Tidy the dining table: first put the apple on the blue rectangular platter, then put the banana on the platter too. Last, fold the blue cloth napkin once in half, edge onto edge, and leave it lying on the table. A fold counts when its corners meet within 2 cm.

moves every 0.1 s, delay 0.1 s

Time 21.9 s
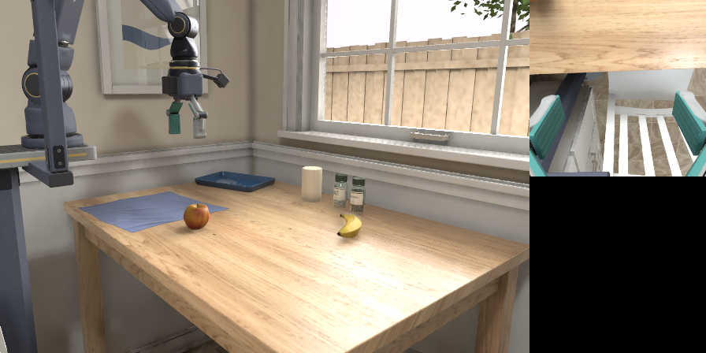C512 R456527489500600500563500423096e399424502

hold
R499504504500501499500
R498509510501502499500
R497517520502504497500
R495526529502506496500
R494531534503507495500
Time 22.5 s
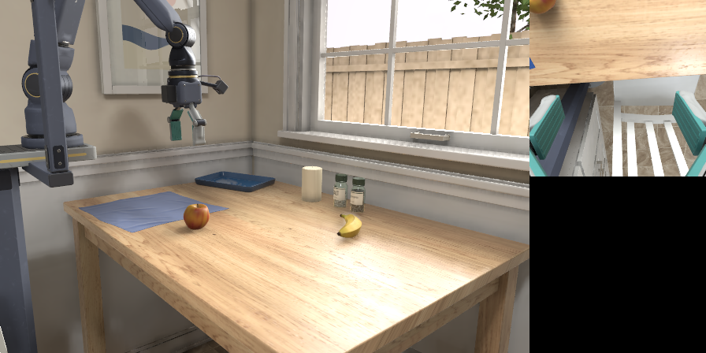C512 R455533495503600502560500420096e400424503

R494532537503507495500
R493533538503507495500
R493533538503508494500
R493533538504508494500
R493533538504507494500
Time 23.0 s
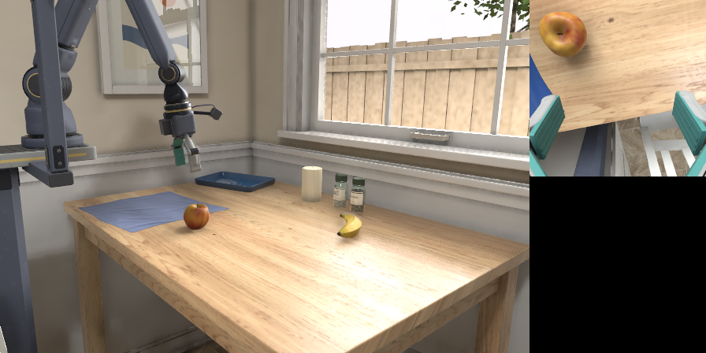C512 R451551515514599506548498412096e409428509

R494533537503507495500
R494531535503507495500
R495525529503506496500
R496517520502504497500
R498509511
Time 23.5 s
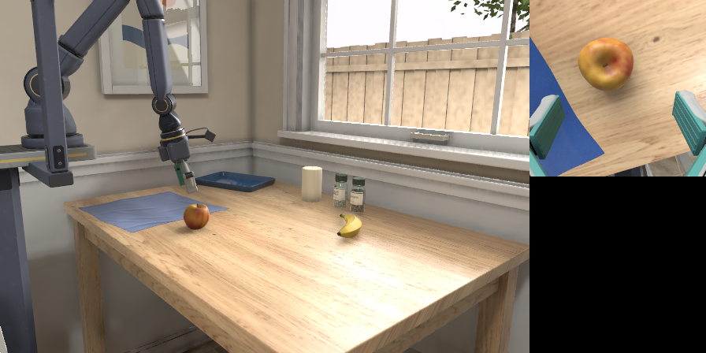C512 R448568533523597508536499407096e424438519

R499503504501500499500
hold
R500500500
hold
R501503500501500498500
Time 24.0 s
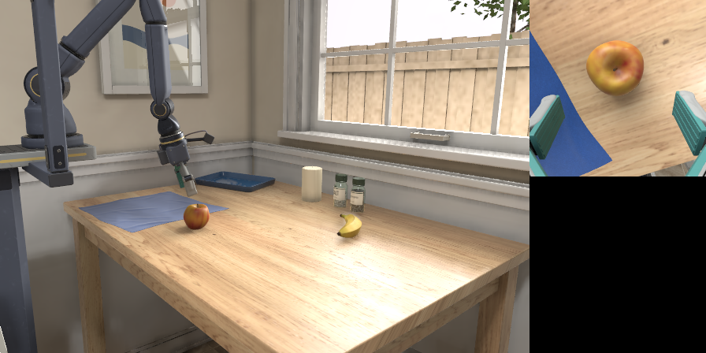C512 R448569535524597509535500406096e426440521

R501506500502500496500
R502511500503500492500
R503515501505500487500
R503518502506500484500
R503519502507500483500
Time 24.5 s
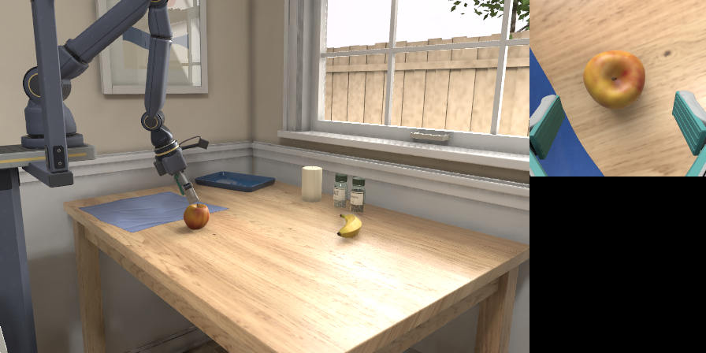C512 R449575535539591514535500406096e434448517

R503519501507500483500
R504519502506500483500
R505517502505500485500e522554498
R506516502504500489500
R508515502503500494500
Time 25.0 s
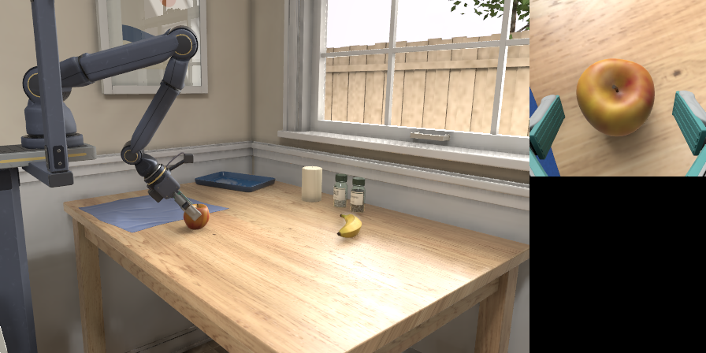C512 R451585536563574524535500406096e450476515

R510514504
R508509503
R504504501
R501501500
R500500500500500500460
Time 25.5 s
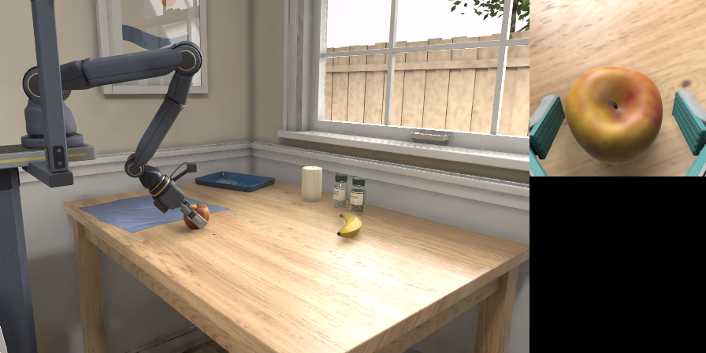C512 R455590538566571525535501406096e453485515

R500500500500500500460
R500500500500500500460
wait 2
R500500500500500500460
R500500500500500500460
R500500500500500500460
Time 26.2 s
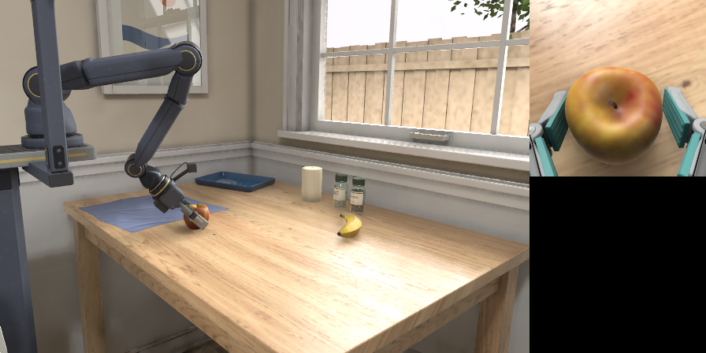C512 R455590538566571525535501406076e453485515

R500500500500500500460
R500500500500500500490
R500500500500500500490
R500500500500500500490
hold
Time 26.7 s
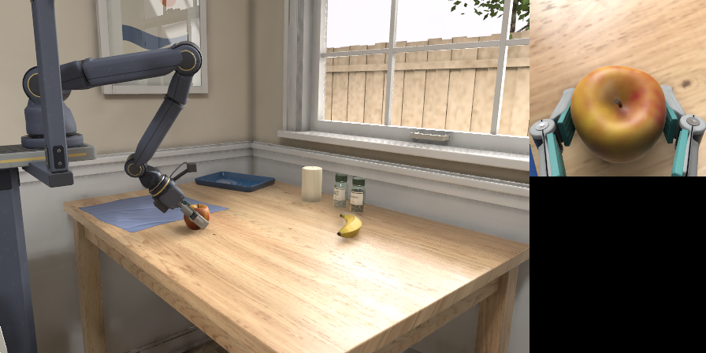C512 R455590538566571525535501406067e453485515

hold
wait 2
R503492502500499500500
R506483506500498500500
R509473512500496500500
R511465518500494499500
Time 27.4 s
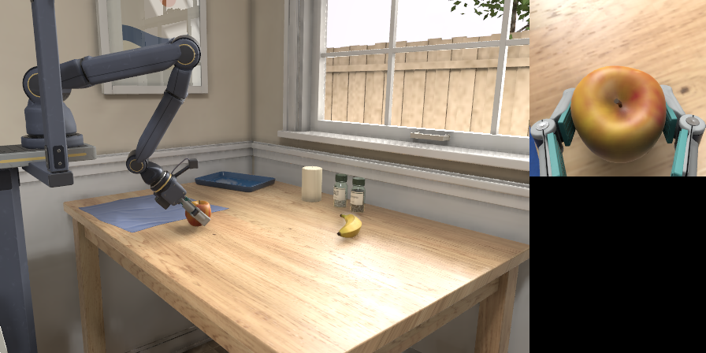C512 R456586539565571526537501407067e452480515

R511464527500492499500
R510469536500491500500
R507478543500491500500
R504487548500492500500
R502494551500493499500e491496524
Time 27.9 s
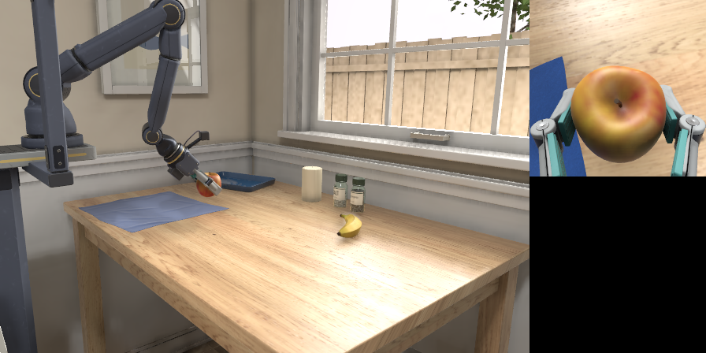C512 R461570555561571535550500413067e441458521

R500498551500492499500e494502524
R499499551501492500500
R499499551501493500500
R499499550500493500500
R499499550500492500500
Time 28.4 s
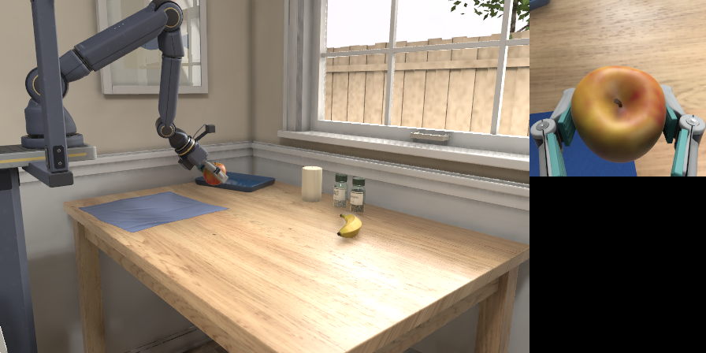C512 R461569584556570544561500421067e436458536

R500499551500492500500
R500499551500493500500
R499499550500493500500
R500498550500493500500
R500499550500493500500
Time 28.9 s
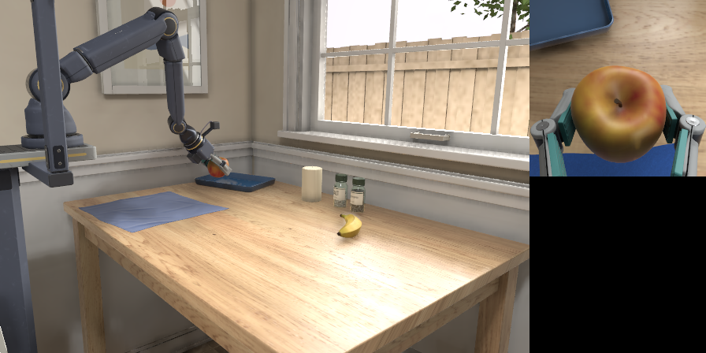C512 R461568612549571551572500430067e430461550

R500499550501493499500
R500499550501493499500
R500499549500493500500
R501499550500492500500
R501499550500492499500
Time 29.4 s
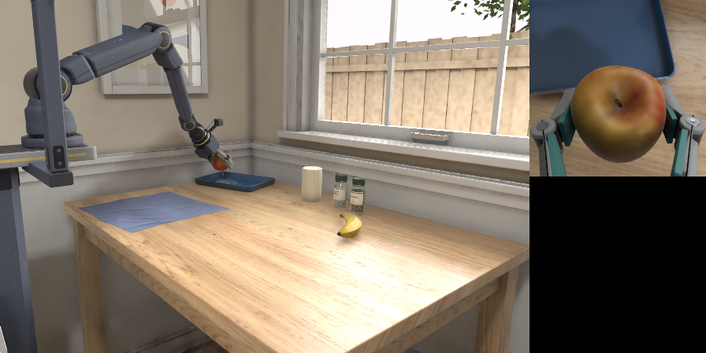C512 R460568640542571557580500441067e422469564

R501502549500493499500
R501506548500494500500
R501516540501495499500
R500525531501496499500
R501525518
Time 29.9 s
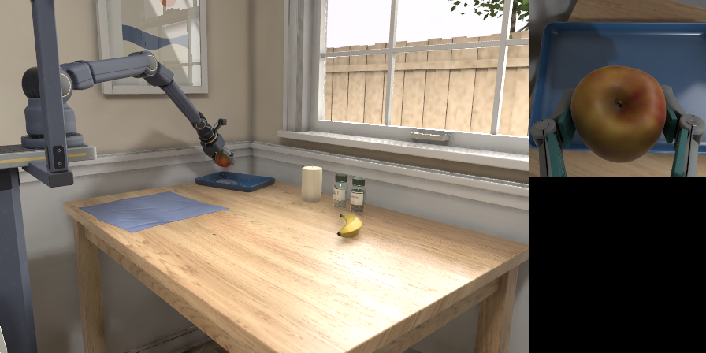C512 R460572666534571562588500452067e408488580

R501519508
R502511502
hold
hold
hold
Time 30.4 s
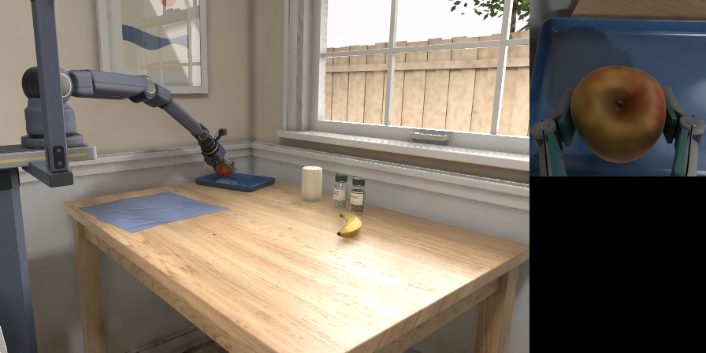C512 R460580672533570563588500453067e406503581

hold
R501500499
R501503499
R500508499
R500512500
R501513500
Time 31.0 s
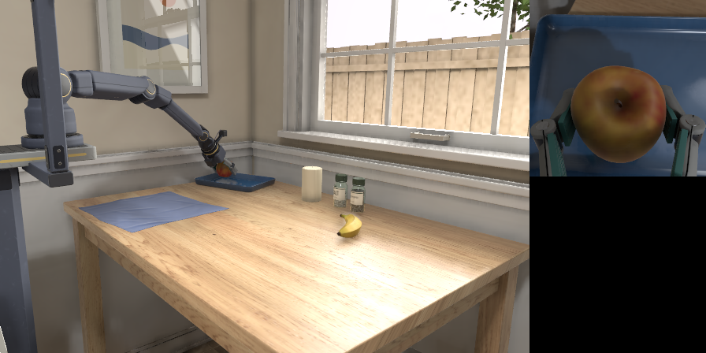C512 R460582671533571562588500453067e406504581

R501514500
R501513500
R500509500500499500520
hold
hold
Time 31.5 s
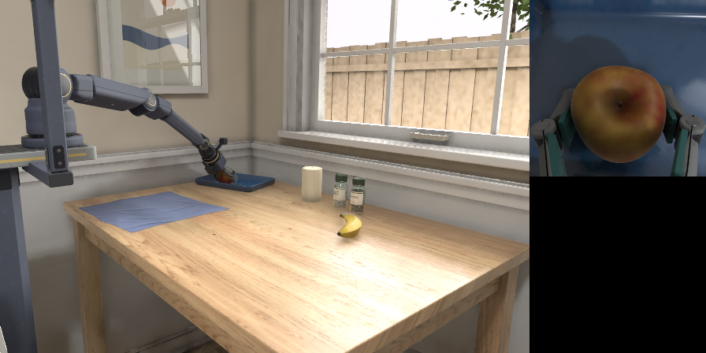C512 R461589671533571563588500453067e407513580

hold
hold
R500501500
hold
hold
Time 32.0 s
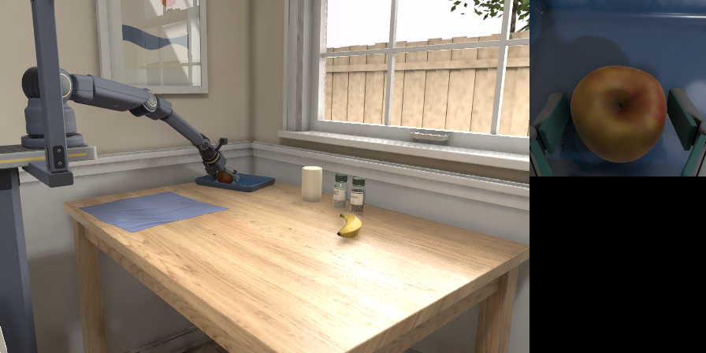C512 R461589671533570563589500454087e407513580

hold
hold
R499491496
R498481492500501500500
R496468486
R496461479499500500500
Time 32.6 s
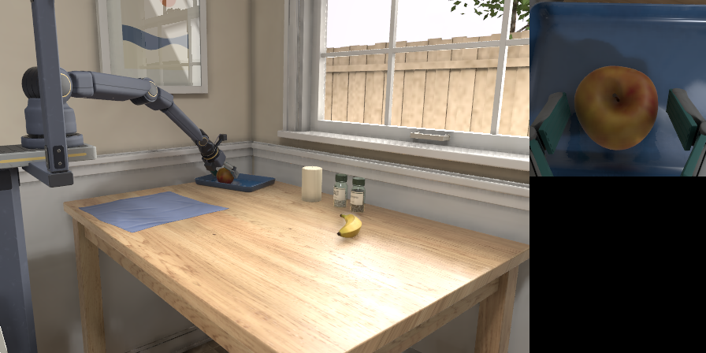C512 R460584669533570563588500453087e408505581

R501462469499501500500
R509471460499502500497
R516482454499503500500
R522492452500503500500e539478460
R525497451500504500500e539488458
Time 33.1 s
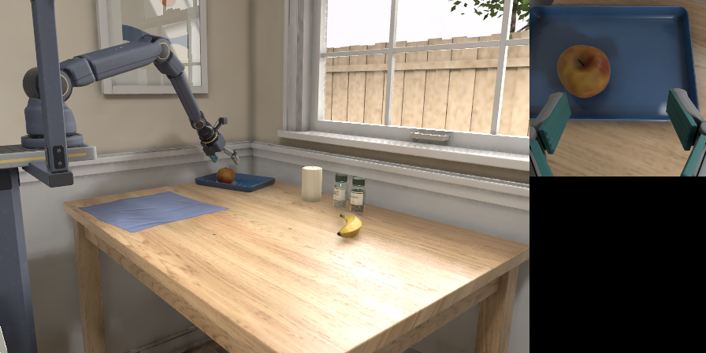C512 R464568649536571561587499450087e421475568

R526499451500504499500e533491459
R526500451500503499500e528493460
R526500451500504500500e525494460
R526500451500504500500e521496460
R525500451500504500500e518497460
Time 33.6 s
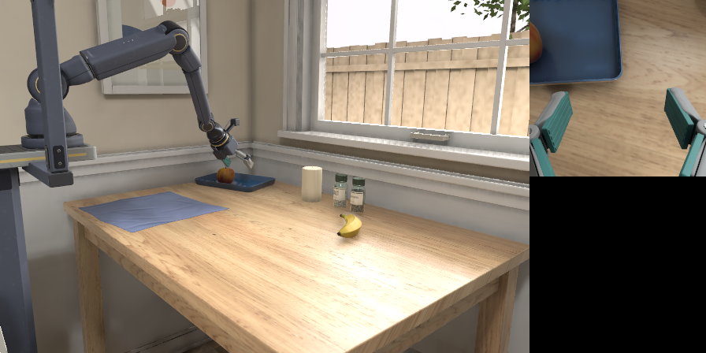C512 R478567622541570558583498444084e438470545

R525500451499504500500e516497459
R525499452499504499500e513499460
R525499452500503499500e511499460
R525500452500503499497e508500460
R526500451500504500500
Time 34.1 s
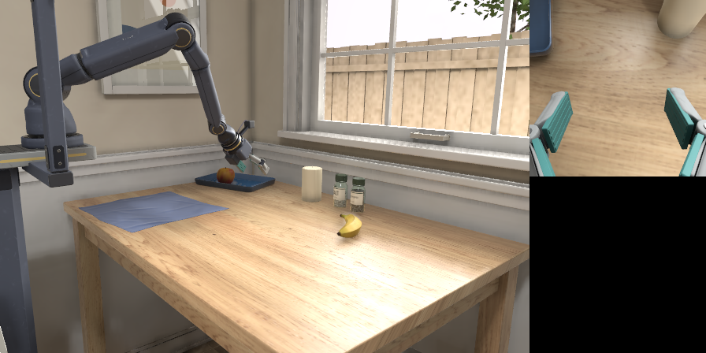C512 R492566595546569555579496439084e447469523

R525500452500504500500
R525499451500504499500
R524499452500504499500
R525500451500504499500
R525500452500504499500
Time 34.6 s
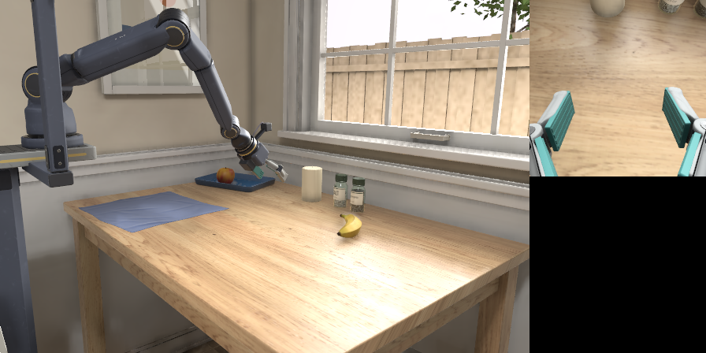C512 R505566568551569552574495433081e448470501

R525499452500504499500
R523499454500503500500
R517500466500502500500
R511500479500502499500
R508500485
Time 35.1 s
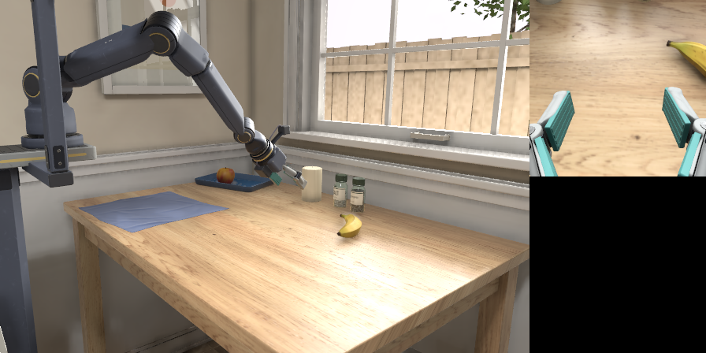C512 R517566546554568549570495429081e446475483

R507499486500501500500
R507499487500501500500e499498499
R507500486500502499500e499496502
R508500485e499496502
R509499484500501500500e499497501
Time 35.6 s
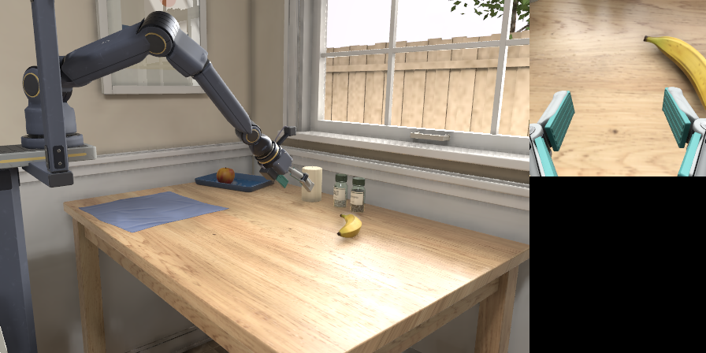C512 R521566538556568547569494427081e445475480

R509499483500501500500e499498500
R508500482500502500500e500498501
R509500482e500497503
R509500483500501500497e501496508
R514500473500502500500e503494516
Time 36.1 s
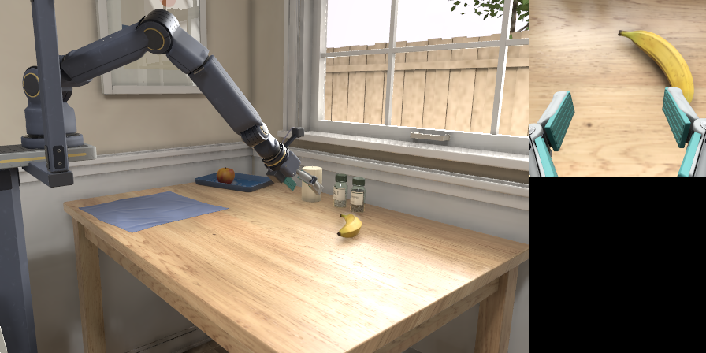C512 R526565528557568546567494426081e445474480

R520500460500503500500e506497521
R524506459500504499500e509509521
R525516467499505499500e511523513
R520521480499504499500
R513520493500503499500
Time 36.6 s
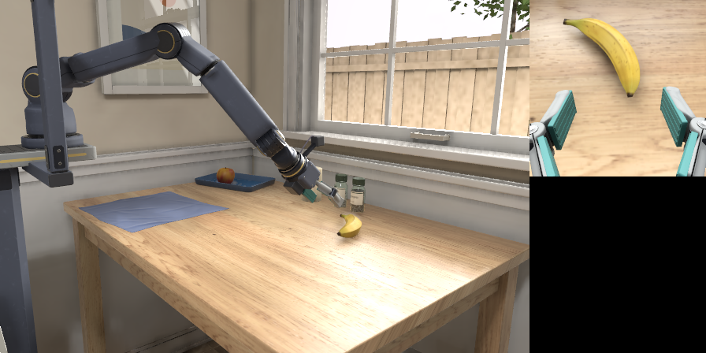C512 R537570510560568542562493422078e449477489

R506514500
R502506501
hold
hold
R505505504
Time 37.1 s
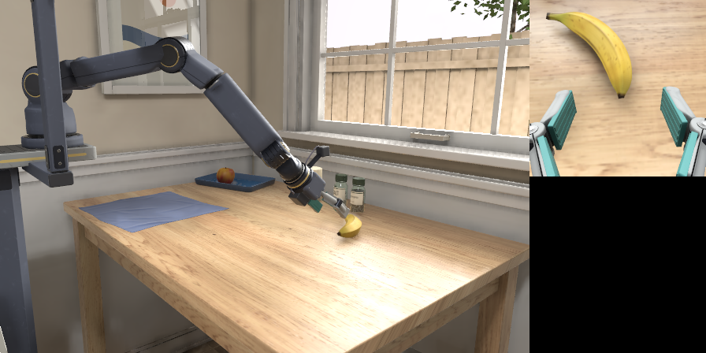C512 R539574510562567541561493421078e451484490

R511512508
R517519512
R522523514
R521523515
R518520513
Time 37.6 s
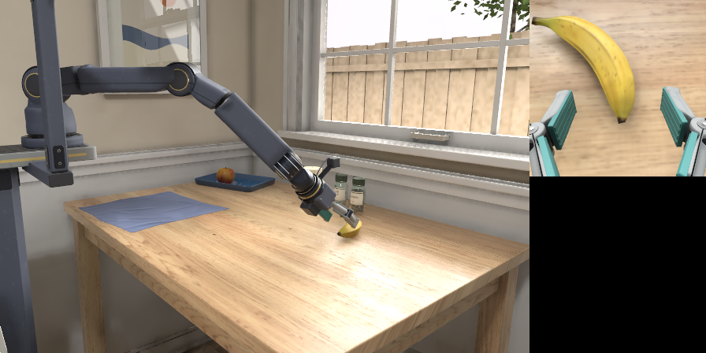C512 R548583515561567542561493421078e454497496

R514515510
R511511508
R506506504
R502502502
hold
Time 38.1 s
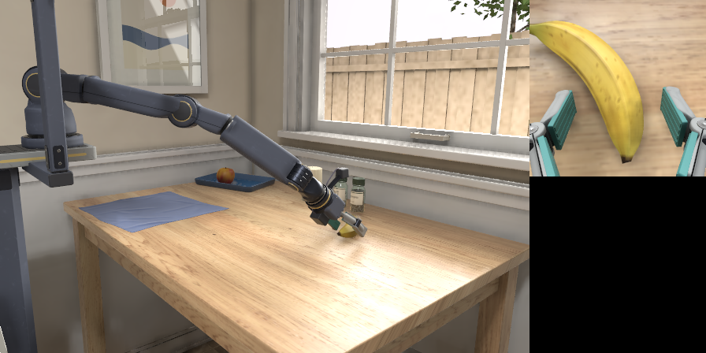C512 R553589520562567541561493421078e453515502

R500501499500500500460
R500501499500500500460
R500500500500500500460
hold
hold
